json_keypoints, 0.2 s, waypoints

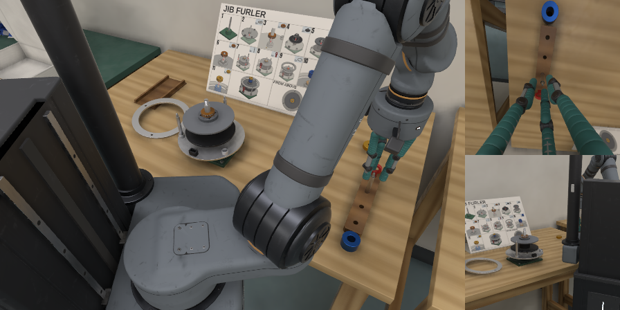R 461 259 91, 0 1 -100, -94 -34 0, 26. Base. Camera 174 -219 631, -5 71 -70, 100 1 -6
{"arm": {"points": [461.4, 257.5, 210.9, 483.1, 266.3, 90.9, 439.8, 250.7, 90.8]}, "base": [0.0, 0.0, 0.000]}

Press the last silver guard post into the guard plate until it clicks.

{"arm": {"points": [461.6, 257.9, 210.6, 471.1, 262.3, 90.7, 452.3, 255.5, 90.6]}, "base": [-0.1, 0.1, 0.000]}
